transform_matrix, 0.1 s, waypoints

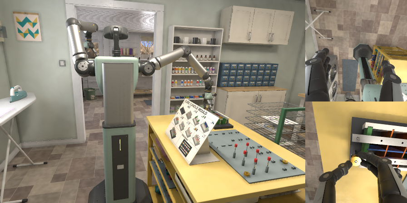R 88 -809 948, -2 -1 -100, -99 -17 2, 18, tips 0 -19 144, 23 13 144, 0 18 146, -23 96 134. L 509 226 1361, 0 0 -100, 0 -100 0, 126, tips 0 76 145, 23 -74 147, 0 -74 147, -23 -74 147. Base. Camera -1349 66 1432, 94 -23 -26, -24 -97 3
right matrix: 0.166 -0.986 -0.016 0.088 -0.986 -0.166 -0.012 -0.809 0.009 0.018 -1.000 0.948; gripper: 0.018; thumb: 0.000 -0.019 0.144; index: 0.023 0.013 0.144; middle: 0.000 0.018 0.146; ring: -0.023 0.096 0.134
left matrix: 1.000 0.000 0.000 0.509 0.000 -1.000 0.001 0.226 0.000 -0.001 -1.000 1.361; gripper: 0.126; thumb: 0.000 0.076 0.145; index: 0.023 -0.074 0.147; middle: 0.000 -0.074 0.147; ring: -0.023 -0.074 0.147
base: 0.000 0.000 0.000

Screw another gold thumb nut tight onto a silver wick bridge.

right matrix: -0.666 -0.745 -0.013 0.094 -0.745 0.667 0.001 -0.812 0.008 0.010 -1.000 0.948; gripper: 0.003; thumb: 0.000 -0.010 0.142; index: 0.023 0.010 0.144; middle: 0.000 0.009 0.144; ring: -0.023 0.089 0.139
left matrix: 1.000 0.000 0.001 0.508 0.000 -1.000 0.000 0.226 0.001 0.000 -1.000 1.361
